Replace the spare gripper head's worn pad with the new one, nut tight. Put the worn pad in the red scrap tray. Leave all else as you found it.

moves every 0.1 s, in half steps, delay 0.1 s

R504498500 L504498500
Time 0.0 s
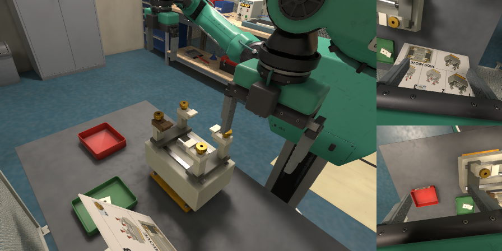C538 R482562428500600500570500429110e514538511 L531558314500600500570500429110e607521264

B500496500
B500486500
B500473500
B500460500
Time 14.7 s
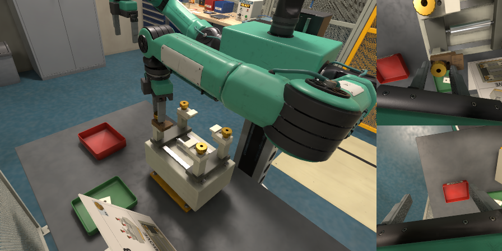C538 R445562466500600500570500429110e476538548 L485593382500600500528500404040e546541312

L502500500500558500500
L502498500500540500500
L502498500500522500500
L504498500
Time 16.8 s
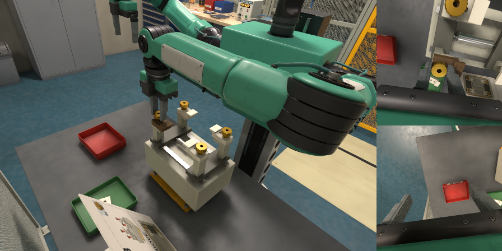C538 R445562466500600500570500429110e476538548 L484593382500600500577500436029e547538313

L502496498500396500500
L502496498500396500500
L504496498498396498500
L504496498500394498500
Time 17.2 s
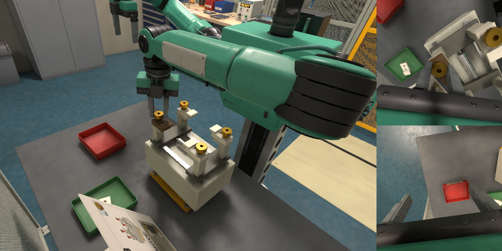C538 R446562466500600500570500429110e476538548 L484593382500600500600500506029e549532314

L504496498500396500500e505464514
L504496498500398500500
L504496498500396500500
L506496498500396498500
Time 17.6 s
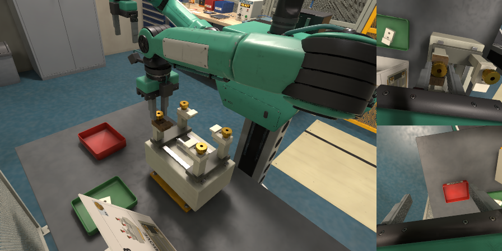C538 R445562466500600500570500429110e476538548 L484593382500600500567500574029e550525317

L504496498500396498500
L504494498500396498500
L504494498500396500500e507460524
L504494498498394500500
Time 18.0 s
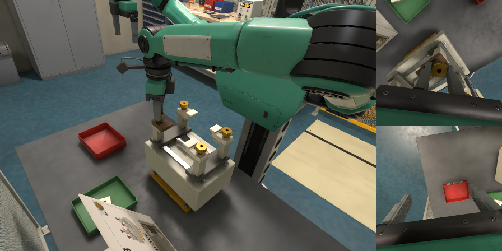C538 R445562466500600500570500429110e476538548 L484593382500600501498499600029e551519320

L504494498498398500500
L504494498498398500500
L506494498500396500500
L506494498500396500500
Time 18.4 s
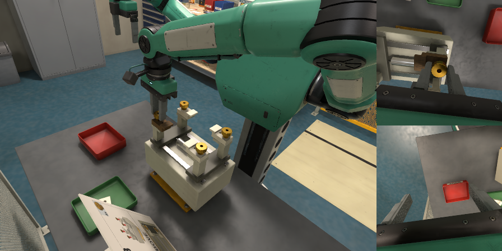C538 R445562466500600500570500429110e476538548 L484593382500600500429500570029e553510325

L506494498498396498500e507454543
L506494498498398498500
L506494498498410500500
L506494498498424500500
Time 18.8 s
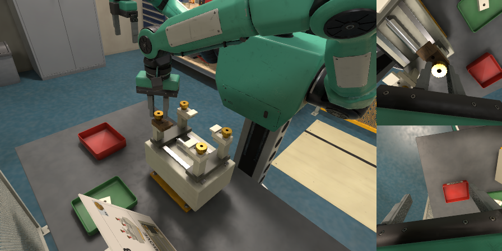C538 R445562466500600500570500429110e476538548 L484593382500600501400500502029e555501332

L504494498500442500500
L504494498500460500500
L504492498498478500500
hold
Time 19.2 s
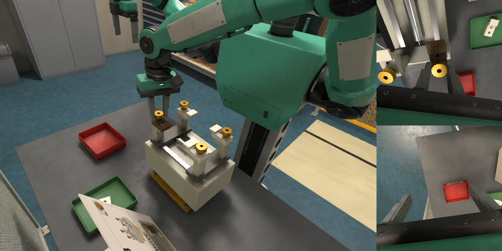C538 R445562466500600500570500429110e476538548 L484593382500600501409500459029e556496338

hold
L504494498500500500500
L504494498500500500515
L504494498500500500511
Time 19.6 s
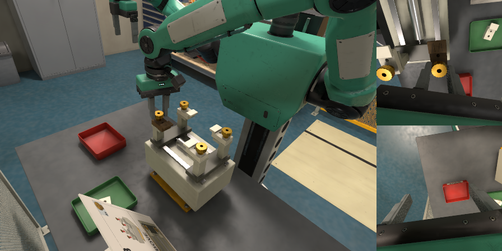C538 R445562466500600500570500429110e476538548 L484593382500600500411500455029e556496339

hold
hold
L502498502500504500500
L502498500500520500500
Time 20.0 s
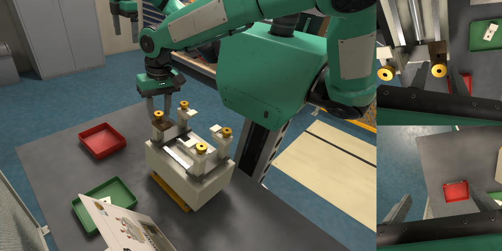C538 R446562466500600500570500429110e476538548 L485592382500600500411500455040e557496339

L504498498500540500500
L504500498500562500500
L504500500500580500500
L504498500500594500500
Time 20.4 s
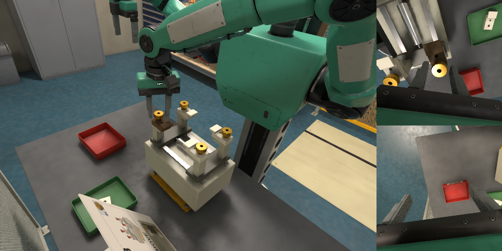C538 R446562466500600500570500429110e476538548 L485592382500600500402500482040e556499335

L502498500500604500500
L502500500500608500500
L504500500500610500500
L504498500500610502500
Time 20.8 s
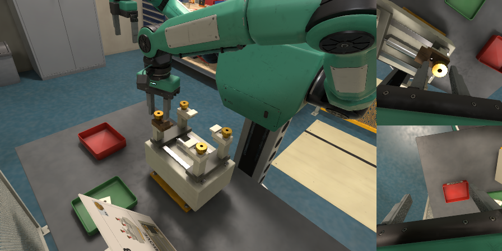C538 R445562466500600500570500429110e476538548 L485592382501600500415501553040e554508327

L502498500500610502500
L502498500500610500500e489538479
L504500500500608500500
L502500500500608500500
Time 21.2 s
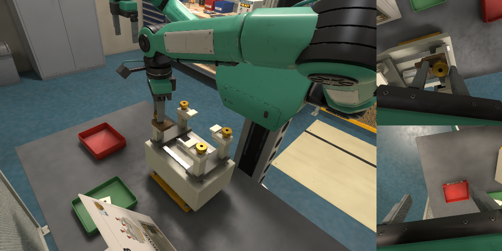C538 R446562466500600500570500429110e476538548 L485592382500600500481500598040e552516321

L502498502500608500500
L504498502500608500500
L504500500500608500500e493534488
L504500500500608500500
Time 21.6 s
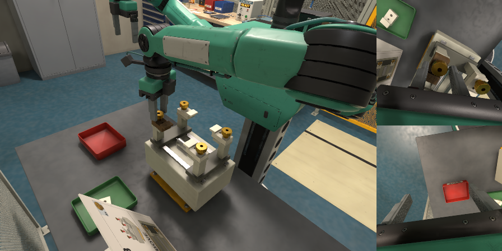C538 R445562466500600500570500429110e476538548 L485592382500600500558500581040e550525317

L502498500502608500500
L502500500500608500500
L502500500500608500500e492526496
L504498502500610500500
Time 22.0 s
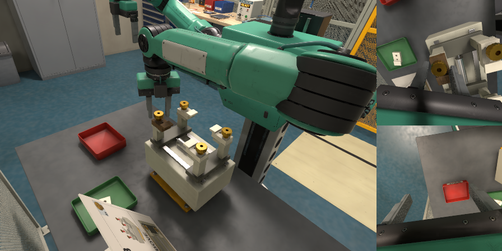C538 R445562466500600500570500429110e476538548 L485593382500600500599500515040e548532314

L504498500500608500500
L502498500500608500500
L502500500500610500500
L502500500500608500500
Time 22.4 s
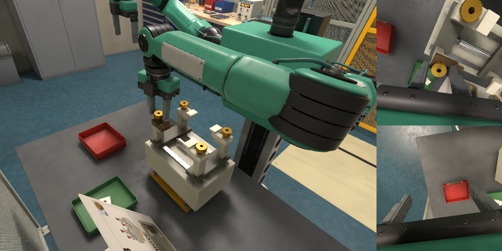C538 R446562466500600500570500429110e476538548 L485593382500600500578500438040e547538313

L504500500500606500500e494520500
L502498500500594500500
L504498498500580500495
L504500498500560500500
